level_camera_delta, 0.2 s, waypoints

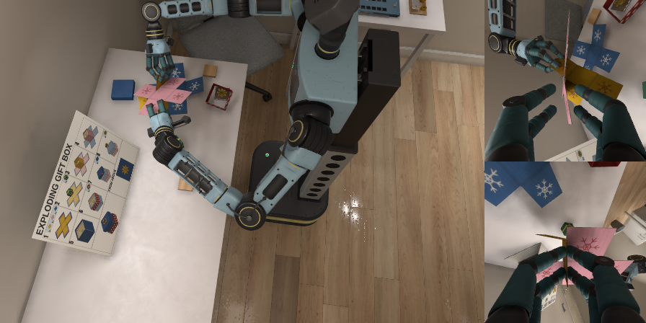R -265 1116 767, 9 71 -70, 88 -39 -28, 0, tips 18 -4 129, 19 6 130, -19 6 131, -19 -4 129. L -255 1074 610, -27 43 86, 26 89 -37, 25, tips 18 21 131, 19 -21 131, -19 -21 131, -19 21 131. Base. Camera 2118, 2 93 37, 100 -2 0

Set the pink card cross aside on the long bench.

R493512503490504503500t501520487i500466473m500463471r500531474 L507499518485487511501t500501500i500499500m500500500r500500500 B500500500
